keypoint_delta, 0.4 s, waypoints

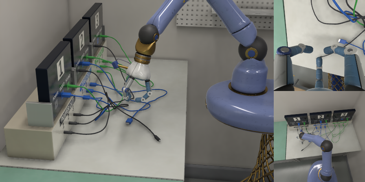R -17 696 1411, -25 95 -19, 50 30 81, 30, tips 0 -27 133, 18 11 133, -19 11 133. Base. Camera 1645, 0 42 91, 100 -1 0

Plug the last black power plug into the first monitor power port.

R510522514550503480521498474t500506499i495498498m505497498 B500500500
